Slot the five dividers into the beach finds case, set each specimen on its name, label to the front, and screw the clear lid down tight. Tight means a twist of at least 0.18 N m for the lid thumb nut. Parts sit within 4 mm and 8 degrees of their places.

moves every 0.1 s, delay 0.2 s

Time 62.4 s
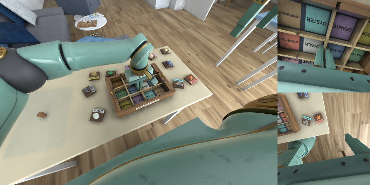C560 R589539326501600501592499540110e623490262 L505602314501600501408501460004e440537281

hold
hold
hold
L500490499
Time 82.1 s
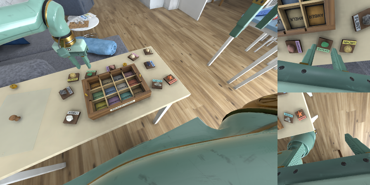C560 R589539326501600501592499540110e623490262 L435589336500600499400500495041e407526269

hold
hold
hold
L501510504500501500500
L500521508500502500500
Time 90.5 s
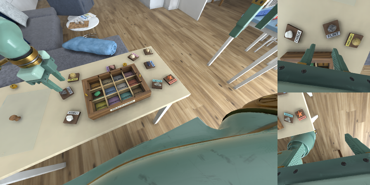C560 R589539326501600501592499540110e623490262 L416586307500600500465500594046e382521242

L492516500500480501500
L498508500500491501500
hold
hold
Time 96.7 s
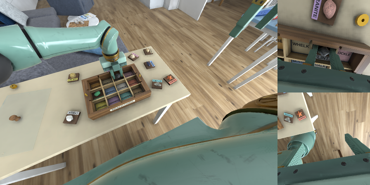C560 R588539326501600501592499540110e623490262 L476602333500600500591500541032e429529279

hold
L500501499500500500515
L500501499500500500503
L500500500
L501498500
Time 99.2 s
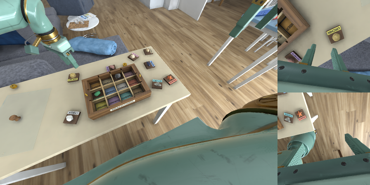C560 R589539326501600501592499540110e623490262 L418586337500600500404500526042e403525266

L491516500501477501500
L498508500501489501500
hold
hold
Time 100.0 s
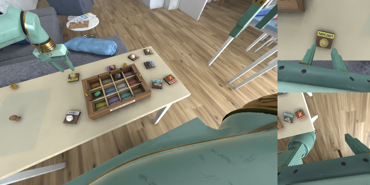C560 R589539326501600501592499540110e623490262 L410594338500600500402500481042e402530266

L500518500
L500513499
L500510499
hold
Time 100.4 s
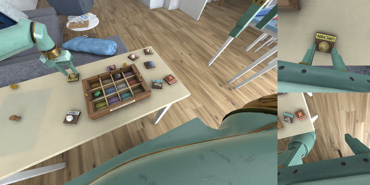C560 R588539326501600501592499540110e623490262 L410603338500600500402500482042e403535267

L500501500
hold
hold
L500500500500501500495
hold
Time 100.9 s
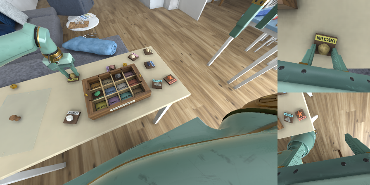C560 R589539326501600501592499540110e623490262 L410605338500600500402500482042e403536267

L500499499500500500495
L500499499
L500499499500500500495
hold
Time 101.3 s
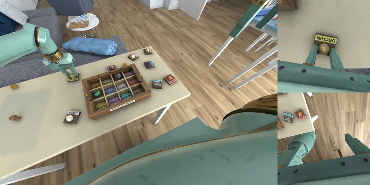C560 R588539326501600501592499540110e623490262 L410605338500600500402500482032e403536267

L500500500500500500495
hold
L500497500
L500492499
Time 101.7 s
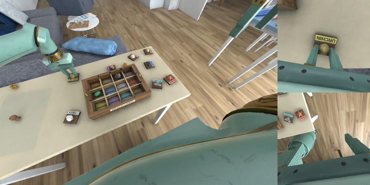C560 R588539326501600501592499540110e623490262 L410605338500600500402500482029e403536267

L500485499
L501477499
L501479500
L500488500
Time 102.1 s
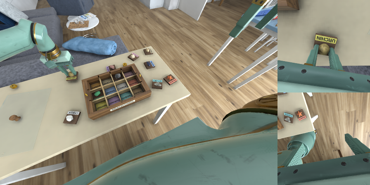C560 R589539326501600501592499540110e623490262 L410600338500600500402500482029e402533266

hold
hold
hold
L505484496500499500500
L511470490500497500500
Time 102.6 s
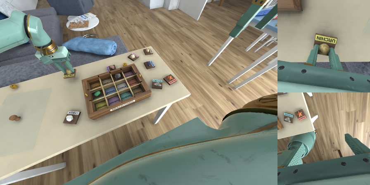C560 R589539326501600501592499540110e623490262 L410597338500600500402500482029e403531266

L523467478500496500500
L536474466500495499500
L545484458500494499500e481490481
L549492455499494499500e485497484
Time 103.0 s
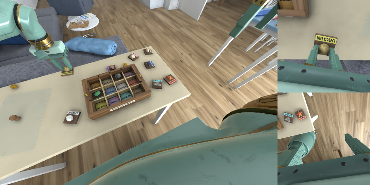C560 R589539326501600501592499540110e623490262 L416587332499600501402500478029e397523260

L550497454499494500500
L550499454499494500500
L549501455499494499500
L547502457499495499500
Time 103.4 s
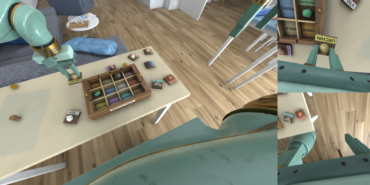C560 R589539326501600501592499540110e623490262 L436583313499600501405499470029e392522255

L541503462499496499500
L533504469499496499500
L524507478499497499500
L517509485500498499500
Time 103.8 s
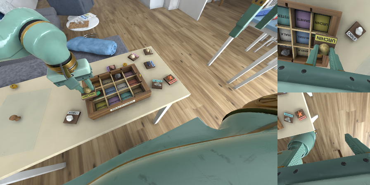C560 R588539326501600501592499540110e623490262 L454584296500600500407500463029e393523257

L509506492
L503502497500499500500
hold
hold
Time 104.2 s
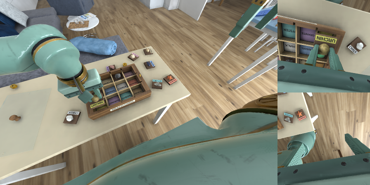C560 R588539326501600501592499540110e623490262 L460587291500600500408500460029e395525259

L500509500505501498500
L501517500509502497500
L501520499507501497500
L500517499
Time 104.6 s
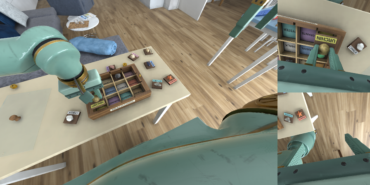C560 R588539326501600501592499540110e623490262 L460590291502600505408503461029e393528257

L499511497501500500500
L498505494500500501500
L499504495495500502500
L500508498490500503495
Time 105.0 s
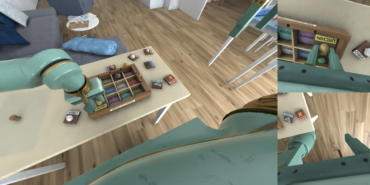C560 R588539326501600501592499540110e623490262 L460596291503599509408507461028e391532256

L501511502492500503495
L501513502
L500512501500500500495
L500514500
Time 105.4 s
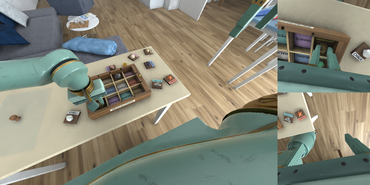C560 R588539326501600501592499540110e623490262 L460599290500600499408499461020e395532260

L500515500
hold
hold
hold
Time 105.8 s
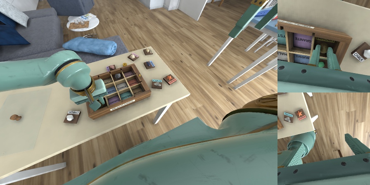C560 R588540327501600501592499540110e623490263 L460600291499600500408499461020e395533261

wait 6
L500504500
L500494500
L500481500
L500472500500500500496
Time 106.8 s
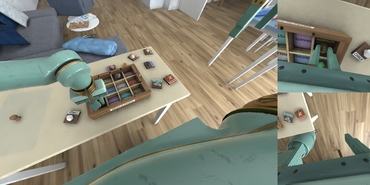C560 R588539326501600501592499540110e623490262 L460599290499600500408499461017e395532260

L500473499500500500500
L500479500500500500497
L500488500500500500500
L500496499500500500497
